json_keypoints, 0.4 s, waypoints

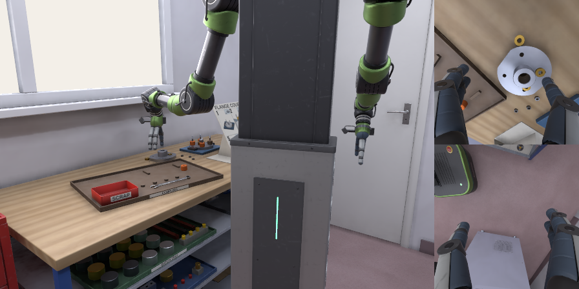R 600 -220 45, 0 0 -100, 100 0 0, 126, tips 0 -75 146, 12 74 147, -12 74 147. L 388 677 81, -11 -2 -99, 97 23 -11, 125, tips 0 71 145, 12 -71 147, -12 -71 147. Base. Camera -929 -129 436, 91 35 -23, 35 -94 -1
{"right": {"points": [600.2, -220.3, 164.9, 526.8, -220.4, 45.1, 672.9, -220.4, 44.8], "thumb": [0.0, -74.9, 145.6], "index": [11.5, 73.6, 146.7], "middle": [-11.5, 73.6, 146.7]}, "left": {"points": [400.4, 679.5, 199.9, 457.7, 693.9, 72.7, 317.4, 660.4, 88.5], "thumb": [0.0, 71.4, 145.3], "index": [11.5, -70.8, 146.8], "middle": [-11.5, -70.8, 147.0]}, "base": [0.0, 0.0, 0.000]}

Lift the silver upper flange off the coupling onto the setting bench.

{"right": {"points": [600.3, -220.3, 164.9, 526.9, -220.3, 45.2, 673.0, -220.3, 44.7]}, "left": {"points": [408.2, 674.3, 198.9, 459.9, 693.2, 69.8, 324.7, 643.8, 90.3], "thumb": [0.0, 72.4, 145.8], "index": [11.5, -70.2, 146.8], "middle": [-11.5, -70.3, 146.6]}, "base": [0.1, 0.0, 0.000]}
